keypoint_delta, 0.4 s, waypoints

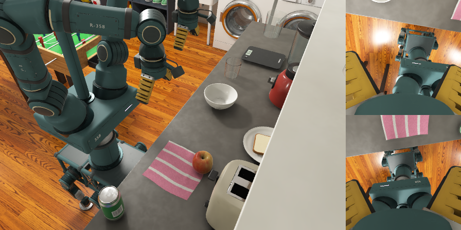R -51 476 580, 0 100 0, -50 0 -86, 87. L 53 467 850, 0 100 0, -50 0 -86, 87. Camera 800, 0 71 71, 100 0 0

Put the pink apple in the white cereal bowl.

R492510490493500504507500497 L502509488
